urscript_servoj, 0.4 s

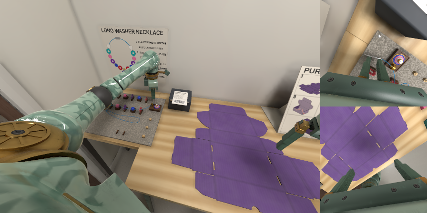R joints 116 39 -94 105 -113 113 -151, 468 -162 175, 0 0 -100, 0 -100 0, 110. L joints 64 46 -36 72 109 -136 16, 560 428 39, 0 0 -100, -71 -71 0, 18. Torso joints 299. Base. Head 38 42. Camera 147 52 453, 58 46 -67, 62 -79 0
servoj([2.0202, 0.6756, -1.6491, 1.8361, -1.9674, 1.9739, -2.6330]) # right
rq_move(0) # right
servoj([1.1224, 0.7942, -0.6209, 1.2559, 1.8968, -2.3714, 0.2814]) # left
rq_move(214) # left
set_torso([0.299])
set_base([0.000, 0.000, 0.0000])
set_head([0.6650, 0.7338])

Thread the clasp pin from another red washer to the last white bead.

servoj([2.0188, 0.6757, -1.6494, 1.8364, -1.9680, 1.9728, -2.6323]) # right
servoj([1.0412, 0.7577, -0.4971, 1.3133, 1.8985, -2.4802, -0.3407]) # left
rq_move(212) # left
set_base([0.000, 0.000, 0.0002])
